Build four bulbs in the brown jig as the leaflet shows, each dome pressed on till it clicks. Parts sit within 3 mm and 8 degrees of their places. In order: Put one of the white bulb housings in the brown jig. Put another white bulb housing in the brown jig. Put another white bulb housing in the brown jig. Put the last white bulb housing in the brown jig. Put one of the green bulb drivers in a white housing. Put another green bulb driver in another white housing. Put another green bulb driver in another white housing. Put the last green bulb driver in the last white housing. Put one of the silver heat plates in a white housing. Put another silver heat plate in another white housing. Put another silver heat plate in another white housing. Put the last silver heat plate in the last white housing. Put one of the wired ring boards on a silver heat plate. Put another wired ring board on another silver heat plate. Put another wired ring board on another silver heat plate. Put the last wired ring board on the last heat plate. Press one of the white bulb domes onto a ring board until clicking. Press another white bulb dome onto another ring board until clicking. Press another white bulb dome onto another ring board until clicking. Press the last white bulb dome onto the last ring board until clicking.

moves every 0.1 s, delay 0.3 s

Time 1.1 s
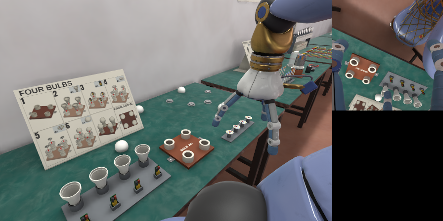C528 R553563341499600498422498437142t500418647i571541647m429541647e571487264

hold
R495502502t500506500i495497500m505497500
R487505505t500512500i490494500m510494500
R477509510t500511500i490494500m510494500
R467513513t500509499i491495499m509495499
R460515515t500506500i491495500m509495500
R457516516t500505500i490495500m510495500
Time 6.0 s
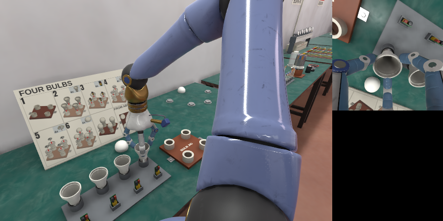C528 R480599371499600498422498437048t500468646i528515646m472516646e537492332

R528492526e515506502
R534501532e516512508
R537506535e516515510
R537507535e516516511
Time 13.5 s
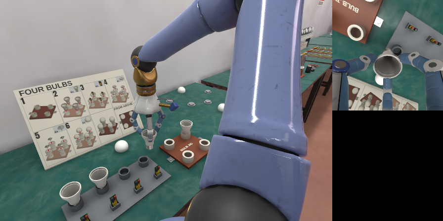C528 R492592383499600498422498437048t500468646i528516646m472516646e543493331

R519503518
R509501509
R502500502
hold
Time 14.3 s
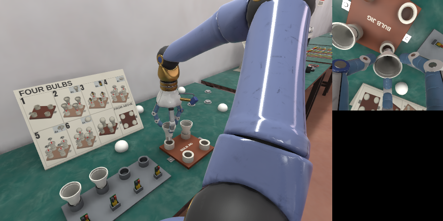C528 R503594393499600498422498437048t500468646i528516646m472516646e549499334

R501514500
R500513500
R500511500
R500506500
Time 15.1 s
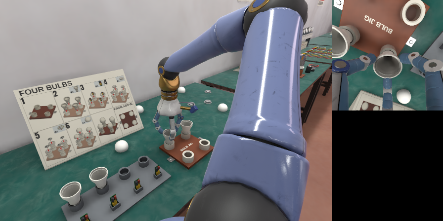C528 R504602393499600498422498437049t500468646i528516646m472516646e549503337

Rt500499500i501500500m499500500
Rt500499500i501501500m499501500
R500499500t500498500i502501500m498501500
R500496500t500498500i502501500m498501500
R499489499t500494500i505503500m495503500
R496481496t500491500i507504500m493504500
R486478487i506504500
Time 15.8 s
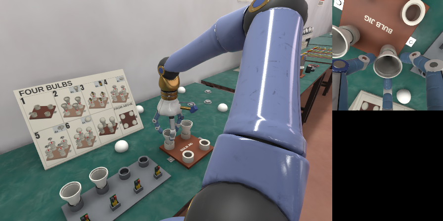C528 R504602393499600498422498437054t500466646i530517646m469517646e549503337

R476481478i504503500e488481488
R467489471e484482490
R463498466e482487493
R462502465t500499500e481490495
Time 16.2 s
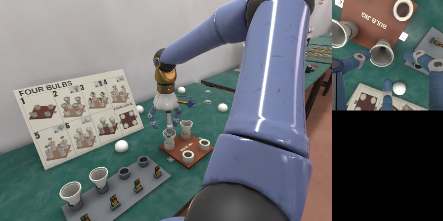C528 R498593388500600499422499437069t500457646i537521646m463521646e546496333

R461503465t500499501m499501501e480491497
R462504465e479492498
R462504464
R462503464
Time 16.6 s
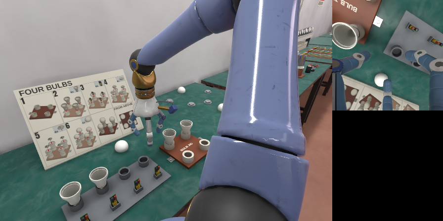C528 R481593372500600499422499437071t500456646i537522646m462521646e537491330

R462503465
R462505466
R464507467e472499501
R472510474
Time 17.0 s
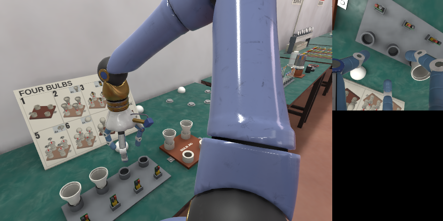C528 R464595356500600499422499437072t500456647i537522646m462522647e527489330

R481512482
R489514490
R495514496
R499509498
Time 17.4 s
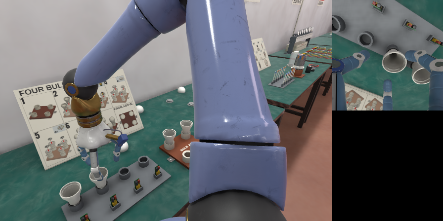C528 R451599345500600498422499437072t500456647i537522646m462522647e516490331

hold
R501500500
hold
Rt500503500i498499501m503498500
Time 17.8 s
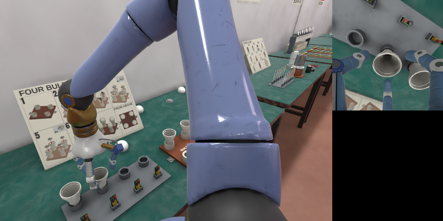C528 R450604343500600498422499437072t500456647i537522646m462522647e514491333

Rt500509500i493496501m507496500
Rt500513500i490494500m511494500
Rt500513500i489493500m511494500
Rt500503499i496498499m504498499
Rt500505498i492496498m507496498
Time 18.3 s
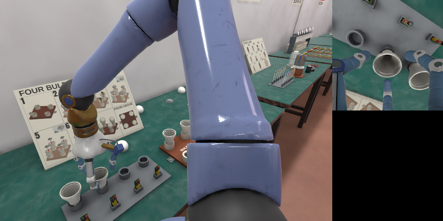C528 R450604343499600498422498437063t500462647i534520647m466520647e514491333

Rt500509497i488493496m511493496
Rt500510497i488493496
R500498500
R500489500
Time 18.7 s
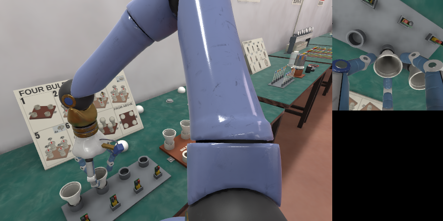C528 R450604344499600498422498437049t500468646i528516647m472517647e514491333

R500478500
R502467501
R506463504e514484481
R519472511
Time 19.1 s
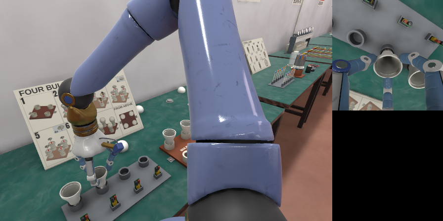C528 R450600344499600498422498437048t500469646i528516647m472517647e516489331

R533486518
R543496523
R547502526
R548504526e528501494
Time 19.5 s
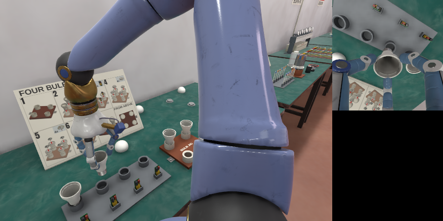C528 R456587347499600499422499437048t500469646i528516647m472517647e525484324

R549505526e526502494
R549505526e526504495
R548504526e525506497
R548504526e524507498
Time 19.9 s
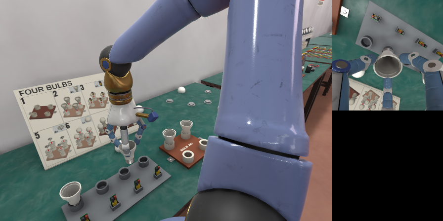C528 R477588358499600498422498437048t500469646i528516647m472517647e538484321

R549505526e524509499
R549505527e523510500
R548505526e522512501
R548504526e521513501
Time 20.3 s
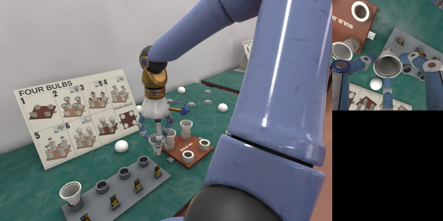C528 R499590370499600498422498437048t500469646i528516647m472517647e550488320

R547503526e519513502
R546504525e518514503
R544504524e516515504
R534503518e511512503
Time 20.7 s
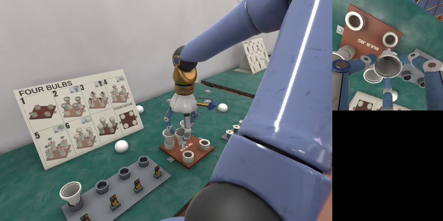C528 R520592382499600498422498437048t500469646i528516647m472517647e560494321

R522502512e507508502
R511501506e503503501
hold
hold
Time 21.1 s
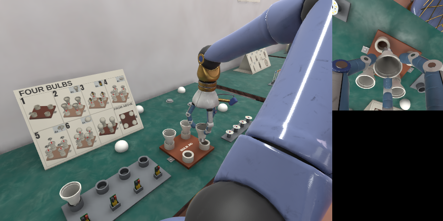C528 R538594391499600498422498437048t500469646i528516647m472517647e566500323

hold
Rt500508498i489494496m511493496
hold
R499502500
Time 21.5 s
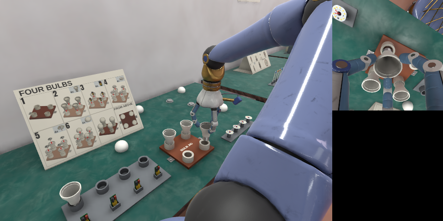C528 R539594392499600498422498437048t500469646i528516647m472517647e566500323

R498507500
R498511500
R499512499
R500513499
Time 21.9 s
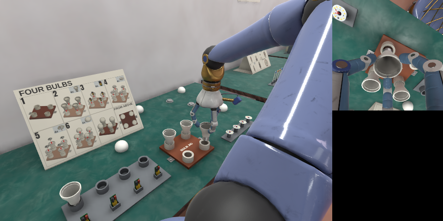C528 R539595392499600498422498437048t500469647i528516646m472516646e566500323

R500512500
R500508500
hold
hold
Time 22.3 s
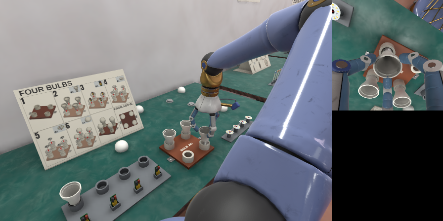C528 R539600392499600498422498437048t500469647i528516646m472516646e567503325

hold
R500500500t500504499i494497499m505496499
Rt500501500i499500500m501500500
Rt500499500i501500500m499501500
Rt500498500i501501500m499501500
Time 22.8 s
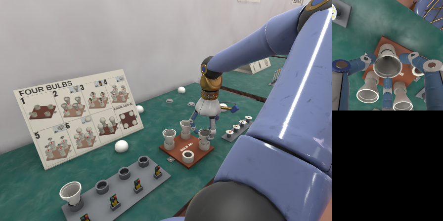C528 R539602392499600498422498437048t500468647i528516646m472516646e567503325

R500499500t500498500i502501500m498501500
R500496500t500497500i502501500m498501500
R499488500t500492500i507504500m493504500
R496481498t500491500i508505500m493504500
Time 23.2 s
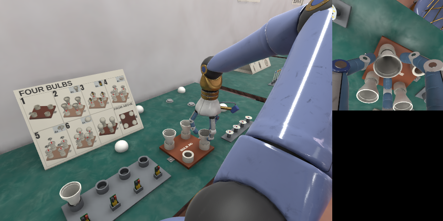C528 R539602392499600498422498437053t500466647i530517647m469518647e567503325

R485478490
R472480482
R462488478e483481492
R457497476t500499500e480483496
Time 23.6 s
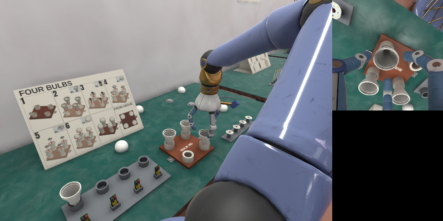C528 R536595390499600499422499437069t500458647i537521647m463521647e565499322

R455501473
R454502472
R454502473
R454502473
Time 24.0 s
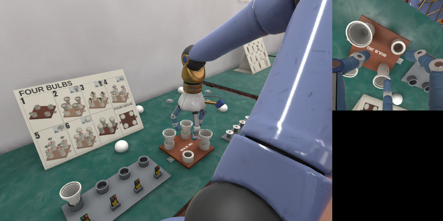C528 R517592379500600499422499437071t500456647i538522647m462522647e557491320

R455502473e477491502
R455501473e475492502
R455501473e476494504
R455502474e475496506
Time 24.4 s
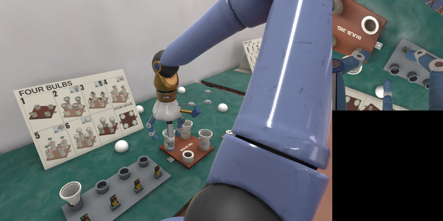C528 R497593367500600499422499437071t500456647i538522647m462522647e547487320

R455502474e474497507
R455502473e473499507
R455502473e472500507
R455502473
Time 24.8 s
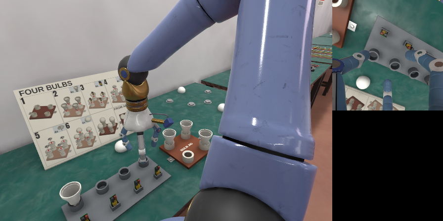C528 R477594355500600499422499437071t500456647i538522647m462522647e535485323

R455502473
R456502473
R457503474
R459506475e466507505
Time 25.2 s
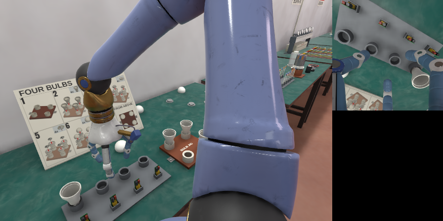C528 R457595343500600498422499437071t500456647i538522647m462522647e521486326

R467510480
R477513486
R487514493e488512510
R495514498e496513513
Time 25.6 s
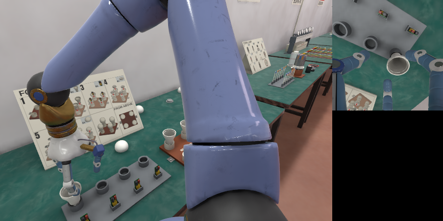C528 R439598332500600498422499437071t500456647i538522647m462522647e506489329

R499508500e500508509
R500502500
hold
hold
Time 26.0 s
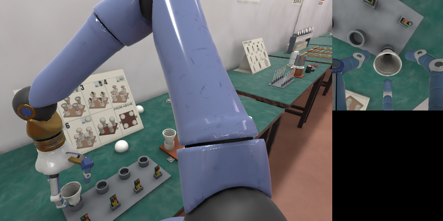C528 R436603330500600498422499437071t500456647i538522647m462522647e503494333

R501501500t500503500i497498500m503498500
R501502499t500509500i492496500m508496500
Rt500512500i489494500m511494500
Rt500513500i489494500m511494500
Rt500504499i496497499m504497499
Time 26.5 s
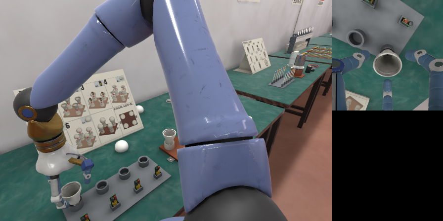C528 R436604330500600498422499437069t500458647i537521647m464521647e503494334

Rt500506498i492495497m508495497
Rt500509496i488493495m512493495
hold
hold
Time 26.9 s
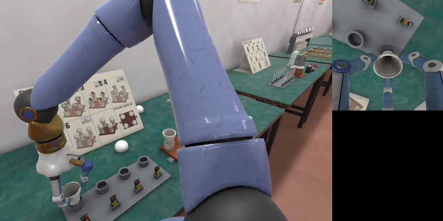C528 R436604330499600498422498437050t500467647i529517647m471517647e503494334

R500498500t500508498
R501490500
R501480500m510493497
R503471501
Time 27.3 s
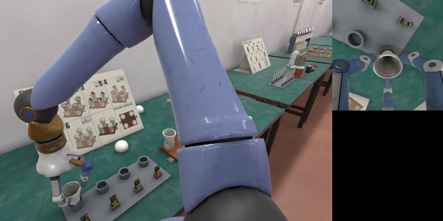C528 R436604330499600498422498437048t500468646i528516646m473516646e503494334

R507467504
R520475511
R534486518
R543495523e535491490
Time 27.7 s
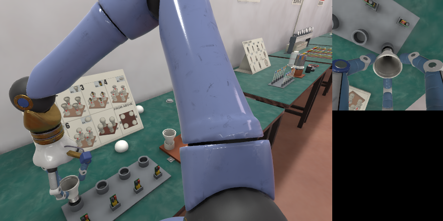C528 R437594330499600498422498437048t500468646i528516646m472516646e509489330

R546500524e535493489
R547501524e534496491
R547502525e533498492
R547502525
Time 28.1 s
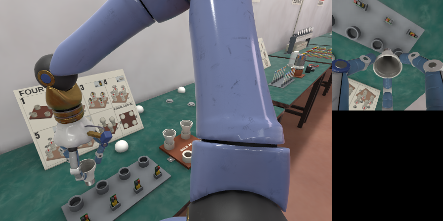C528 R452588338499600498422498437048t500468646i528516646m472516646e524485325

R547501524
R546501524
R545502525
R545502525
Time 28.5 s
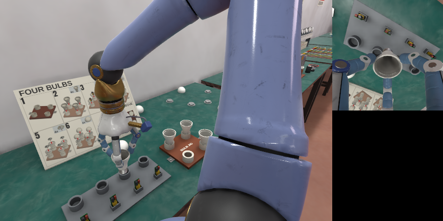C528 R473589349499600498422498437048t500468646i528516646m472516646e539485321

R546501525
R547501525e523506493
R546502524e521507494
R544503523e520509496
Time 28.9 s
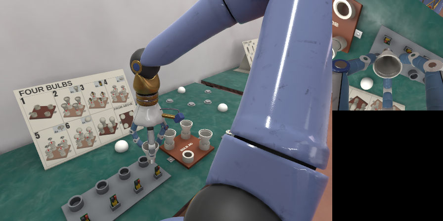C528 R494590360499600498422498437048t500468646i528516646m472516646e553488318

R541503522e518510498
R529506516i490495497m511494496e512509501
R516509509e506506503
R506507504
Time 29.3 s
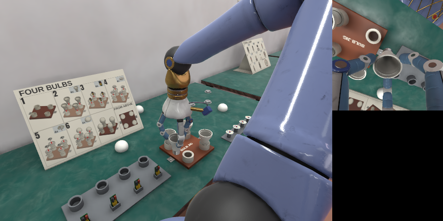C528 R514591371499600498422498437048t500468646i528516646m472516646e562492317

hold
hold
hold
R501504499
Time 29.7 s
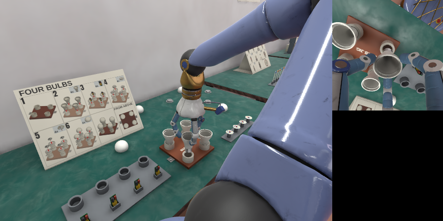C528 R520594375499600498422498437048t500468646i528516646m473516646e564494318

R501510499
R501513500
R500514500
R500513499
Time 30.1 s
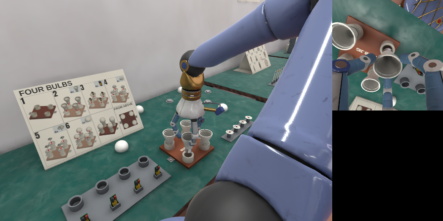C528 R521595374500600498422498437048t500468646i528516646m473516646e564495318

R500511499
R500506500
hold
hold
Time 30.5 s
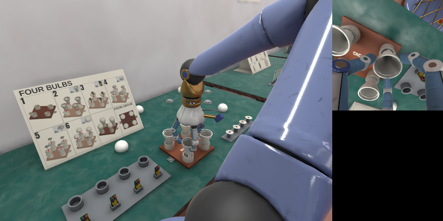C528 R521601374499600498422498437048t500468646i528516646m473516646e565497321

R500500500t500506498i492496498m508495497
Rt500502499i497499499m503498499
Rt500499500i501500500m499500500
Rt500499500i501501500m499501500
R500499500t500498500i502501500m499501500
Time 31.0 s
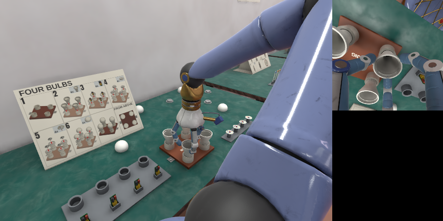C528 R521602375499600498422498437049t500467646i528516646m472516646e565498321

R500496500t500498500i502501500m498501500
R499488499t500494500i505503500m495503500
R498482498500501500500t500491500i508504500m492505500
R492483495500508500500m493504500
R487487491500515500500
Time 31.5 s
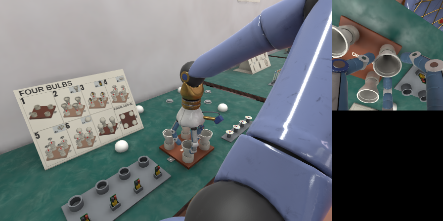C528 R521600374500600498422499437056t500464646i531518646m469518646e564496320

R483493490500517500500
R483498490499517501500i501501500
R483501490499518501500
R484501490500518500500
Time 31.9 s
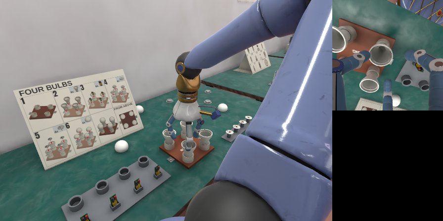C528 R514594371499600499411499455071t500457646i538521646m463522646e560491317

R484502490500517500500
R485503491500517500500e483492499
R485504491500518500500e483492500
R485504490500518501500e484493500
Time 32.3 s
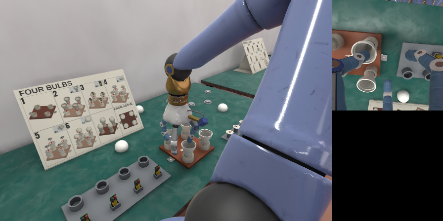C528 R507595367499600499402499478071t500457646i538522646m463522646e553487317

R485504490500517501500
R484505490499517500500
R483506490499518500500
R483507489500517500500
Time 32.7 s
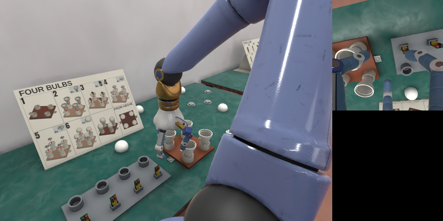C528 R500597363498600499400498506071t500457646i538522646m462522646e546484317

R486509490500512500500
R489510493500507500500
R494507496
hold
